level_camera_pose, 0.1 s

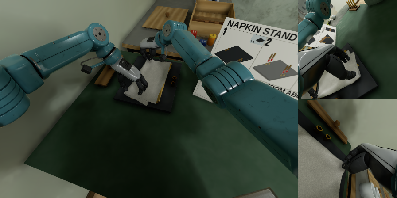R -2 426 599, 2 96 29, -87 -13 48, 0, tips 17 42 122, 21 55 125, 4 51 124. L -64 417 375, 2 100 5, -96 0 27, 44, tips 15 -18 125, 21 -77 125, 4 -77 125. Base. Head -12 52. Camera 472, 0 78 62, 100 0 0
R499606400502596529413487548000t500500500i500500500m500500500 L484604344502600505404500527044t500500500i500500500m500500500 B500500500 E500500

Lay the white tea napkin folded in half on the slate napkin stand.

R499606400502596529413487548001t500510496i499492497m500498499 L490604340502600503402502518036t500496500i500505500m500505500
